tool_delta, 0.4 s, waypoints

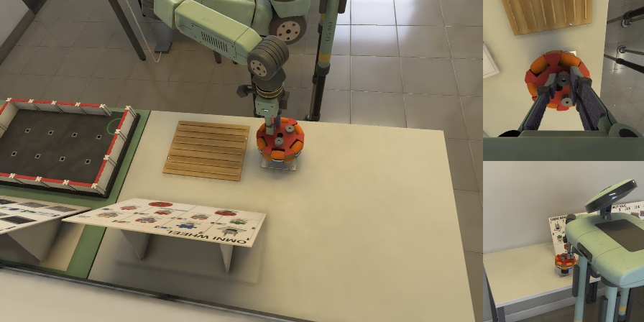R 4 701 490, 0 100 0, 30 0 95, 22. Base. Camera 838, -10 88 47, 99 12 0

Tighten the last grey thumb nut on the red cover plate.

R501500500499500498511 B500500500
